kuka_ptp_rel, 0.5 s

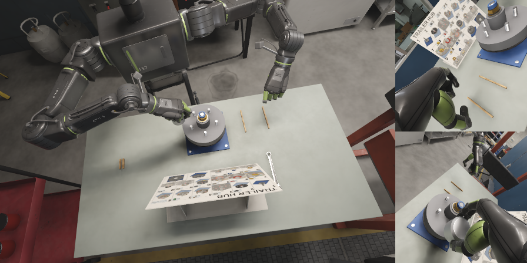R joints 91 33 -82 126 88 -59 12, 319 26 1080, 1 2 -100, 12 99 2, 46, tips 15 15 124, 25 76 125, 6 76 125, -10 43 56, -22 41 51. L joints 121 111 -116 121 101 -66 -31, 321 407 1015, 0 1 -100, -76 65 0, 27, tips 16 -18 107, 16 -76 108, 7 -43 74, -10 -40 66, -21 -39 60. Torso joints 471. Base. Camera 714 67 1761, -41 2 -91, 29 95 -11

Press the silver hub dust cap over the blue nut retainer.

R: PTP_REL {A1 3.95, A2 -16.00, A3 -1.85, A4 -11.13, A5 -2.90, A6 0.57, A7 8.10}
R: GRIP(30.8)
L: PTP_REL {A1 0.18, A2 -0.12, A3 0.71, A4 0.36, A5 0.10, A6 -0.66, A7 0.67}
L: GRIP(27.8)
SET_torso({t1 -4.0})
